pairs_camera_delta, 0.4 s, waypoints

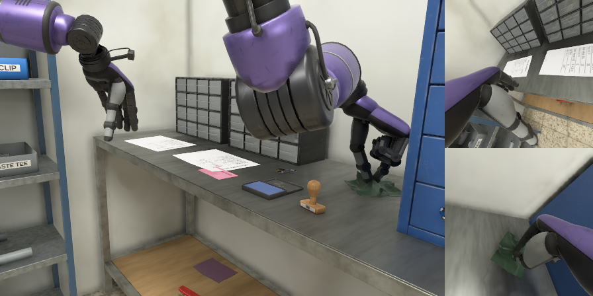R 432 78 977, -3 98 22, 100 2 1, 0, tips 27 71 215, 29 96 217, 12 78 110, -18 75 98, -39 73 89. L -350 -63 1175, -1 98 22, -11 21 -97, 168, tips 26 19 216, 37 -182 218, 7 -183 219, -22 -184 213, -49 -181 180. Camera 1207, 1 -98 -22

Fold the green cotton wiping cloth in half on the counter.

R: position x=+0 y=-19 z=-3 grip=+1 thumb thumb_x=+1 thumb_y=+15 thumb_z=-5 index index_x=+2 index_y=-14 index_z=-5 middle middle_x=+0 middle_y=+0 middle_z=+0 ring ring_x=+0 ring_y=+1 ring_z=-1 little little_x=+1 little_y=-1 little_z=+0 | L: position x=+0 y=+0 z=+0
